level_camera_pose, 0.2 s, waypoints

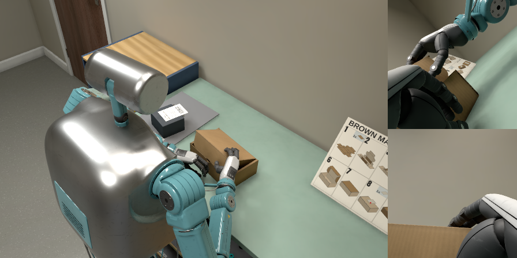R 107 1022 967, -20 44 87, 62 -64 46, 47, tips 20 16 124, 22 75 127, 5 81 128. L 26 1114 964, 59 79 -18, -75 61 24, 12, tips 16 -34 124, 21 -60 125, 4 -60 125. Base. Camera 1146, 0 67 74, 100 0 0
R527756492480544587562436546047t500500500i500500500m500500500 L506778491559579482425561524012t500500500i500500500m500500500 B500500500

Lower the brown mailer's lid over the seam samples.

R527759492480546586562438548032t496505500i499489498m500487497 L507778491559579481425561524012i500500501
